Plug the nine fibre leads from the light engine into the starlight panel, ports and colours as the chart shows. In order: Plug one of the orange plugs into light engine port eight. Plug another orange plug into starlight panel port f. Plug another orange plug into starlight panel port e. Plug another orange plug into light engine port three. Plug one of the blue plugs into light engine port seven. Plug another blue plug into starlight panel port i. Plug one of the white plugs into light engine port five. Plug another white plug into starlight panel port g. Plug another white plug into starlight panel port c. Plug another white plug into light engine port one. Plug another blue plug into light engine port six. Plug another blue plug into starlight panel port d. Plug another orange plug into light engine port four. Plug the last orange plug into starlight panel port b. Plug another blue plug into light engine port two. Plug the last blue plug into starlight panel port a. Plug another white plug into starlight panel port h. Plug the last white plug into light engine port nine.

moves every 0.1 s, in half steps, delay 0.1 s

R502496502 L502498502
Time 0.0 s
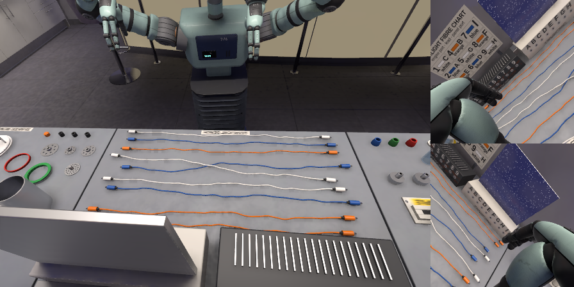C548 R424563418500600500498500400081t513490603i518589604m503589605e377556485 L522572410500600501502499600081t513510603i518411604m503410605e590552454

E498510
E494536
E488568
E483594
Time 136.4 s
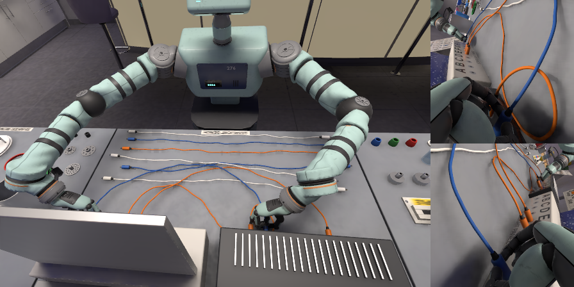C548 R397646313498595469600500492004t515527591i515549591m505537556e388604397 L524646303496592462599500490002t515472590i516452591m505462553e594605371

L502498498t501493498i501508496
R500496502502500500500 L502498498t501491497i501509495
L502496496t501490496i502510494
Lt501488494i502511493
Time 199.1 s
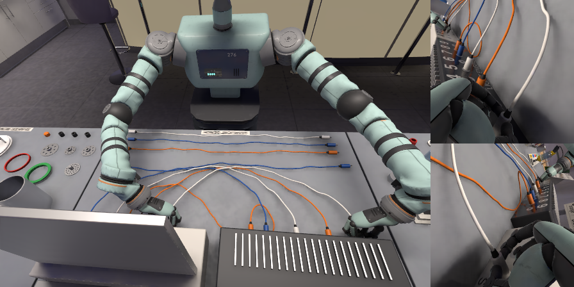C548 R457646305497593463600500492002t516528590i517548591m505537553e410612390 L584646296512593465599485493002t515472590i515451592m505462553e598604379

hold
hold
hold
hold
R496496500
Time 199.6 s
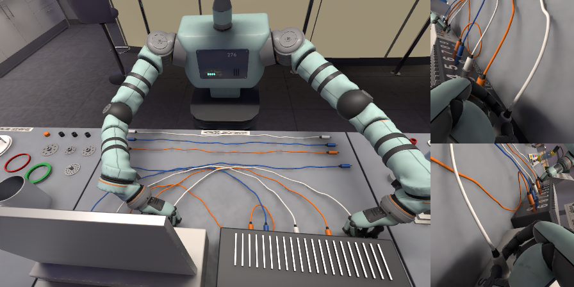C548 R457646305497593463600500492002t516528590i516548591m505537553e410612390 L584646296512593465599485493002t515472590i515451592m505462553e598604379

R496496498
R498496498
R496496496
R496496496
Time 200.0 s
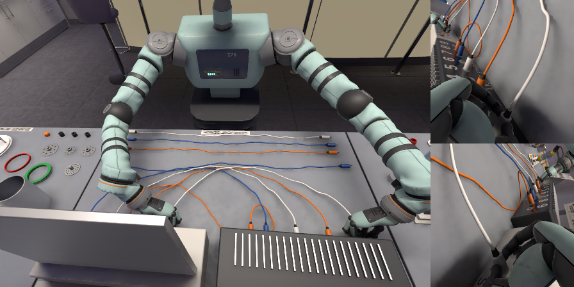C548 R457646305497593463600500492002t517528590i516548591m505537553e411612389 L584646296512593465599485493002t514472590i515451592m505462553e598604379

R496496496
R496496496
R497496494 L499496506
hold
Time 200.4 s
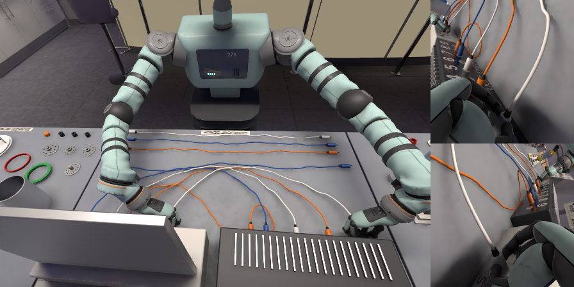C548 R457646304497593463600500492002t517528590i516548591m505537553e412612389 L584646296512593465599485493002t514472590i515451592m505462553e598604379

R498496496t499514493
R496498496
R497498494
R497498494
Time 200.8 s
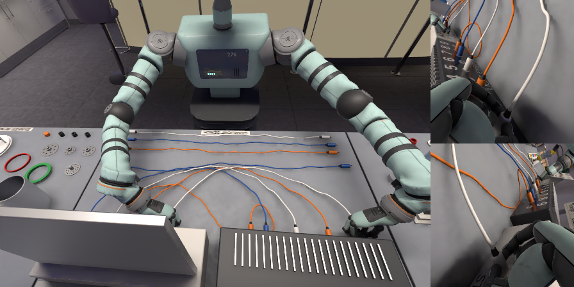C548 R457646304497593463600500492002t517528590i516548591m505537553e412611388 L584646296512593465599485493002t514472590i515451592m505462553e597604379

R497496494
R497496492
hold
hold
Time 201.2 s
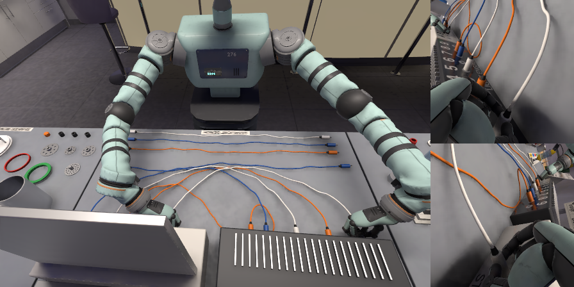C548 R457646303497593463600500493002t518528590i516548591m505537553e413611388 L584646296512593465599485493002t514472590i515451592m505462553e597604379

R498496500
R498496504
R499496506
R499496508
R501496508
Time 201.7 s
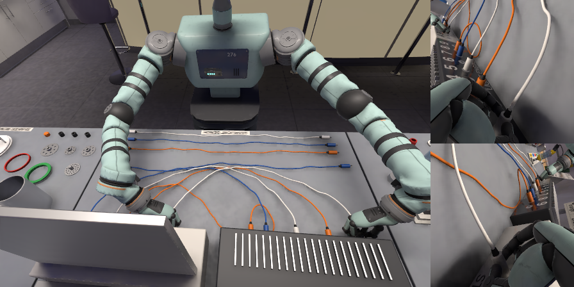C548 R457646304497593463600500492002t517528590i516548591m505537553e412612389 L584646296512593465599484493002t515472590i515451592m505462553e598604379

R501496508t500510495i502489494
Rt500508496i502491495 Lt502488495i503514490
Rt501510495i502489494 Lt501493498i502510494
Rt501512494i502488493 Lt501494498i502509494
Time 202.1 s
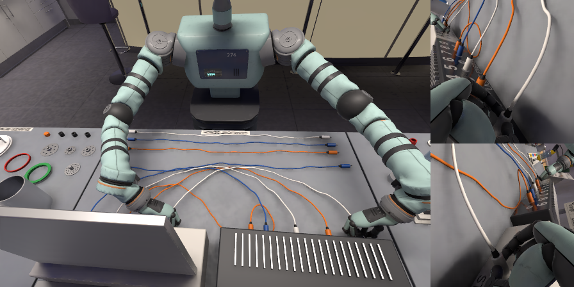C548 R456646304497593463600500492003t516528590i516548592m505537553e411612389 L584646296512593465598484493002t515472590i515452592m505462553e598604379

Rt501514493i501487492 Lt502495499i502508495
Rt502515492i502486491
Lt502493497i502509494
Lt501491496i501510493
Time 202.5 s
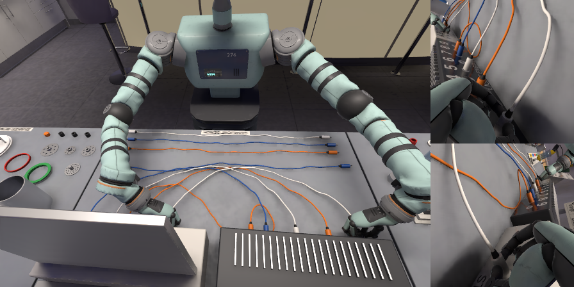C548 R456646304497593463600500492002t515528590i515548592m505537553e411612389 L584646296512593465598484493003t516473591i516452592m505462553e598604379

R501496506 Lt501489495i501511493
Rt501511494i502489493 Lt501491496i501509494
R501490508t501504498i501496498 L499488508t501497499i501503498
R499484510500502500500t500499500i499500500 L497482510500498500500t500501500i500499500
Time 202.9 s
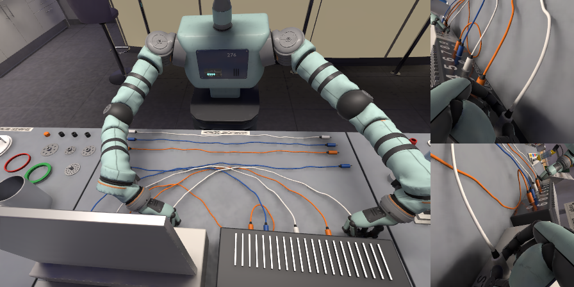C548 R456646304497593463600500492002t516528590i518548592m505537553e411612389 L584646296512593465598484493003t515473591i516452591m505462553e598604379

R502470516500506500500t500499500i497501500 L495468515498494500500t500502500
R502458522498508500500t500498500i498502499 L494456521498492500500t500502500i500498500
R498468524498510500500t500496500i499505500m500500501 L496466524498490500500t500504500i500494500m500500502
R496484522500512500500i499507500m500499505 L498484524498486502500i499493500m500500505
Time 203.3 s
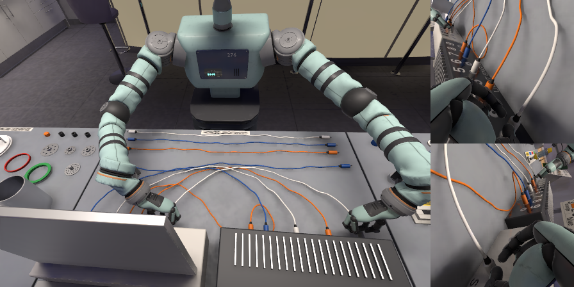C548 R457640308495593462599500487005t515526590i515550592m505537553e406610391 L584640299514593465599484498006t515475591i516450591m505462553e604604383

R494492521500516500500t499498500m500500505 L502492524498484502500i499495500m500502506
R488492523500518500500m500500505 L505490526498482502500t499501499m500501506
R483490530500522500500m500500505 L507490529498478502500i499499500m500500505
R479490532500524500500 L509492533498476500500
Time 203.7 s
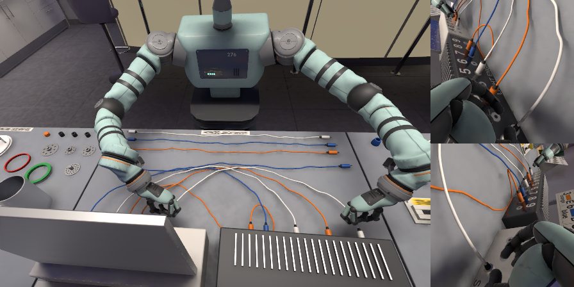C548 R455638312490593463597500474011t515523590i514556592m505537558e400610395 L584638304518592466598485511011t515478591i515444591m505464559e613605391

R473490535500526500500m500500503 L510492535498474500500
R468492537500530500500m500500502 L512492535496470502500m500500501
R464494538498532500500 L514494535496468502500
R462494538498532500500 L514494537496466502500
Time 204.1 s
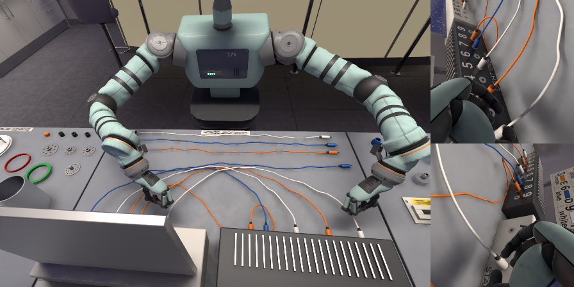C548 R448637320482592466589500454010t514523590i514556592m505537562e391609403 L587637311525591468593486533011t514478590i515444591m505463562e621604400

R460496540500534502500 L514494541496466502500
R458496540500536502500 L516496543496466502500
R458496540500534500500 L516496543496464502500
R460498542500534500500 L516496543496466500500
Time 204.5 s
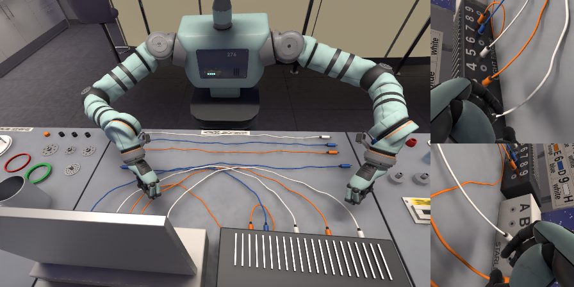C548 R439636329473592471573500432010t514523590i514556592m505537562e383607411 L591637320532591473581489558011t514478590i515444591m505463562e628599411

R462496542500534502500 L514496543496468500500
R464496540500532502500 L514498543496468502500
R466500540500530500500 L514502543498468502500
R466502542500530500500 L514504543498468502500
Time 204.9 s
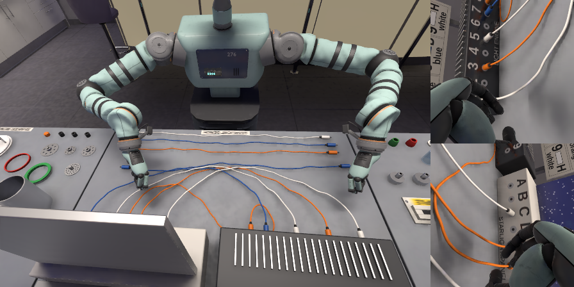C548 R430636338466591478554500416010t514523590i514556592m505537562e378605417 L594637329537590478564492577011t514478590i515444591m505463562e633592419

R464506542500530502500 L514506543498470500500
R464510542500530502500 L514508543496472500500
R464512542500528502500 L512510543496472502500
R468514541500526502500 L510510543498472502500
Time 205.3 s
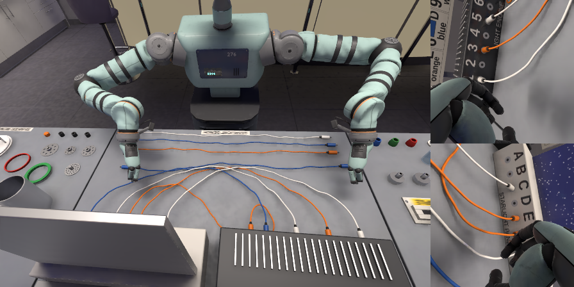C548 R422639347461591486533500406010t514523590i514556592m505537562e374603424 L598639339540590485545495589011t514478590i515444591m505463562e634586425

R470514539500526502500 L510512541498474500500
R472514537500524500500 L512516539498476500500
R473514535500522500500 L512514537498476500500
R473514533500522502500 L512512535498478500500
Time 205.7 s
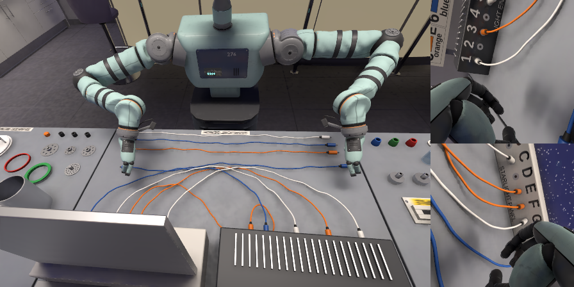C548 R415642355459591493515499401010t514523590i514556592m505537562e372601430 L600643347542590491526497596011t514478590i515444591m505463562e635582429

R473514531502520502500 L511514533498480500500
R477514530502518500500 L509514531498480500500
R479514528500518500500 L509512529498482500500
R480512524500516502500 L509508525498484500500
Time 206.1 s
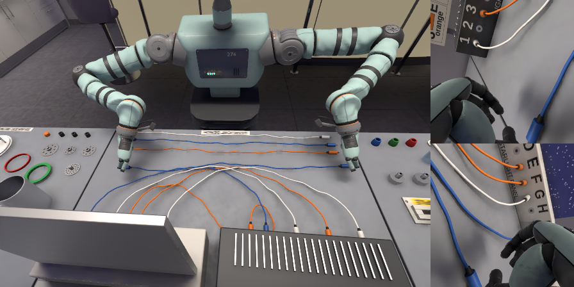C548 R410646362458591500499500400010t514523590i514556592m505537562e371600434 L602646354543590496511500599011t514478590i515444591m505463562e635581431

R489504515 L506504516
R497500506500502500500
R500498502
hold
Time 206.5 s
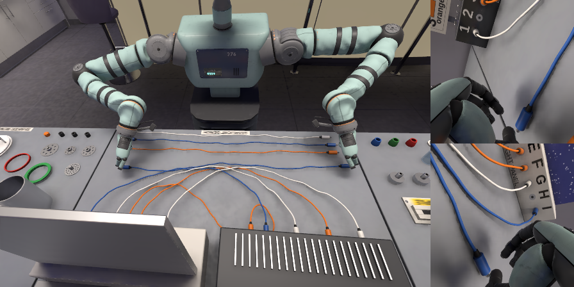C548 R408648365458591502494500400010t514523590i514556592m505537562e370600435 L603648357543590498506500600011t514478590i515444591m505463562e635581431

L500496502
hold
R500500500500502500500 L498500502500498500500
R500506498500504500500 L498506502500496502500
R500510498500506500500 L498512500500496502500
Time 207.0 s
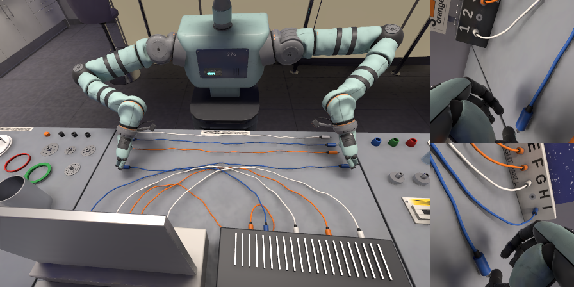C548 R408648364458591503493500400010t514523590i514556592m505537562e371601434 L603648357542591498504500600011t514478590i515444591m505463562e635583431

R498514500500506500500 L496516498500496500500
R498518500 L496518500
R500518500 L498520502500498500500
R500516502 L498518502
